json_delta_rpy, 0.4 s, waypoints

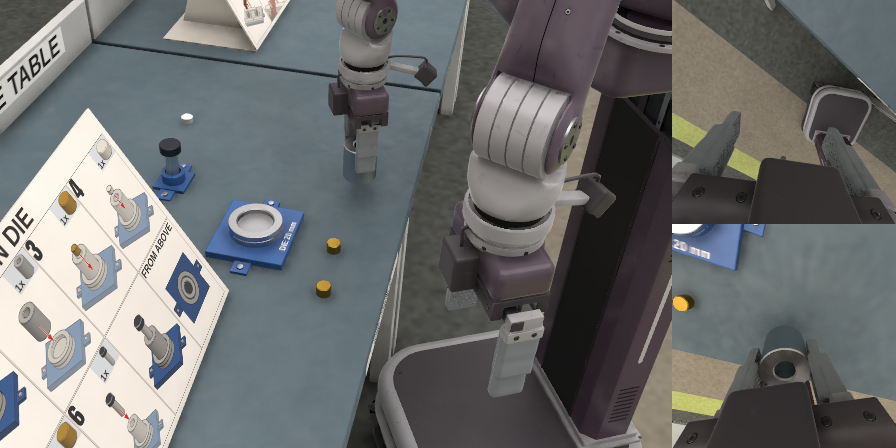R 302 -74 74, 0 0 -100, 0 -100 0, 49. L 340 442 232, 0 0 -100, 0 -100 0, 94. Base. Camera 607 899 781, -21 -74 -64, -97 25 3

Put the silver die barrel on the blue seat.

{"right": {"position": {"x": 138.8, "y": 56.2, "z": 32.3}, "rotation": {"roll": 0.1, "pitch": -0.2, "yaw": 0.1}, "grip": 0.38}, "left": {"position": {"x": 0.1, "y": 0.0, "z": -0.2}, "rotation": {"roll": 0.1, "pitch": -0.1, "yaw": 0.0}}, "base": {"forward": 0.1, "left": 0.0, "turn_left": 0.0}}
